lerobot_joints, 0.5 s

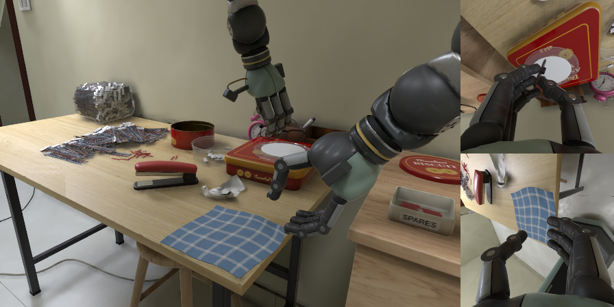R joints 99 36 -126 106 -21 14 -109, 504 -14 83, -1 64 -77, 0 -77 -64, 33, tips 0 -26 145, 23 25 147, 0 25 147, -23 25 147. L joints 93 22 -100 62 -63 3 11, 740 128 138, 30 -19 -93, 52 85 0, 0, tips 0 8 144, 23 -4 146, 0 -9 147, -23 1 144. Torso joints 631. Camera 105 -171 314, 79 52 -33, 56 -83 2
{"right_j1.pos": 98.8, "right_j2.pos": 35.6, "right_j3.pos": -125.8, "right_j4.pos": 105.6, "right_j5.pos": -21.3, "right_j6.pos": 13.9, "right_j7.pos": -108.8, "right_grip.pos": 26, "right_thumb_x.pos": 0.0, "right_thumb_y.pos": -26.3, "right_thumb_z.pos": 145.0, "right_index_x.pos": 23.0, "right_index_y.pos": 24.7, "right_index_z.pos": 146.7, "right_middle_x.pos": 0.0, "right_middle_y.pos": 24.7, "right_middle_z.pos": 147.0, "right_ring_x.pos": -23.0, "right_ring_y.pos": 25.2, "right_ring_z.pos": 146.7, "left_j1.pos": 92.9, "left_j2.pos": 22.2, "left_j3.pos": -99.6, "left_j4.pos": 62.5, "left_j5.pos": -62.8, "left_j6.pos": 2.6, "left_j7.pos": 10.7, "left_grip.pos": 0, "left_thumb_x.pos": 0.0, "left_thumb_y.pos": 7.8, "left_thumb_z.pos": 144.4, "left_index_x.pos": 23.0, "left_index_y.pos": -4.0, "left_index_z.pos": 145.7, "left_middle_x.pos": 0.0, "left_middle_y.pos": -8.6, "left_middle_z.pos": 147.2, "left_ring_x.pos": -23.0, "left_ring_y.pos": 0.6, "left_ring_z.pos": 143.6, "t1.pos": 631.1}

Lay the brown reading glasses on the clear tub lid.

{"right_j1.pos": 98.8, "right_j2.pos": 35.7, "right_j3.pos": -125.8, "right_j4.pos": 105.6, "right_j5.pos": -21.3, "right_j6.pos": 13.9, "right_j7.pos": -108.8, "right_grip.pos": 27, "right_thumb_x.pos": 0.0, "right_thumb_y.pos": -26.5, "right_thumb_z.pos": 144.9, "right_index_x.pos": 23.0, "right_index_y.pos": 24.8, "right_index_z.pos": 146.6, "right_middle_x.pos": 0.0, "right_middle_y.pos": 24.8, "right_middle_z.pos": 147.0, "right_ring_x.pos": -23.0, "right_ring_y.pos": 24.6, "right_ring_z.pos": 146.6, "left_j1.pos": 92.6, "left_j2.pos": 20.3, "left_j3.pos": -99.7, "left_j4.pos": 58.9, "left_j5.pos": -62.1, "left_j6.pos": 2.8, "left_j7.pos": 10.4, "left_grip.pos": 0, "left_thumb_x.pos": 0.0, "left_thumb_y.pos": -1.6, "left_thumb_z.pos": 140.1, "left_index_x.pos": 23.0, "left_index_y.pos": -0.2, "left_index_z.pos": 143.8, "left_middle_x.pos": 0.0, "left_middle_y.pos": 6.9, "left_middle_z.pos": 139.6, "left_ring_x.pos": -23.0, "left_ring_y.pos": 1.1, "left_ring_z.pos": 143.1, "t1.pos": 631.1}
